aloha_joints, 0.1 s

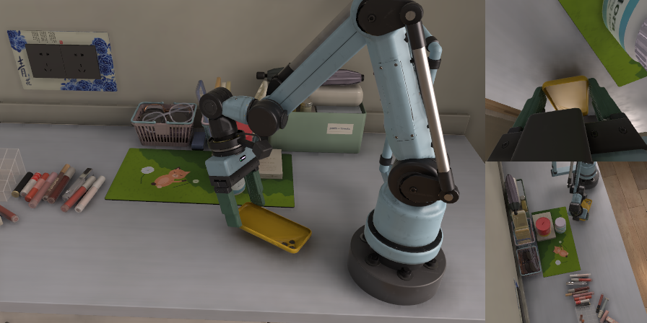R joints 25 23 142 6 109 6, 263 -101 42, -26 23 -94, -52 -85 -7, 73. Camera 247 570 604, 3 -83 -56, -100 -4 1
[0.439, 0.403, 2.479, 0.103, 1.909, 0.112, 0.77]

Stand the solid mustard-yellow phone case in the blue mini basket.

[0.460, 0.243, 2.328, 0.240, 1.771, -0.081, 0.73]
